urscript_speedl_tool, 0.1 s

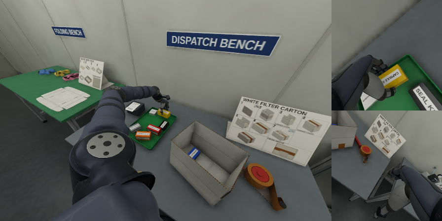R 488 285 -214, 0 100 0, 39 0 92, 96, tips 15 -12 123, 21 105 124, 4 107 125, -12 106 121, -28 104 102. L -13 586 694, -4 97 -22, -57 -20 -80, 40, tips 16 -17 124, 21 -73 125, 4 -73 125, -12 -72 122, -28 -70 109. Base. Head 53 39. Camera 1412, 0 63 77, 100 0 0

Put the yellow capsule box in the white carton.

speedl(in_tool([0.000, 0.000, 0.000, 0.00, 0.00, 0.00]), a=5) # right
rq_move(0) # right
set_thumb([0.000, 0.000, 0.000]) # right
set_index([0.000, 0.000, 0.000]) # right
set_middle([0.000, 0.000, 0.000]) # right
set_ring([0.000, 0.000, 0.000]) # right
set_little([0.000, 0.000, 0.000]) # right
speedl(in_tool([0.134, 0.098, -0.141, -0.08, -0.11, 0.59]), a=5) # left
rq_move(188) # left
set_thumb([0.000, 0.000, 0.000]) # left
set_index([0.000, 0.000, 0.000]) # left
set_middle([0.000, 0.000, 0.000]) # left
set_ring([0.000, 0.000, 0.000]) # left
set_little([0.000, 0.000, 0.000]) # left
set_base([0.000, 0.000, 0.00])
set_head([0.00, 0.00])
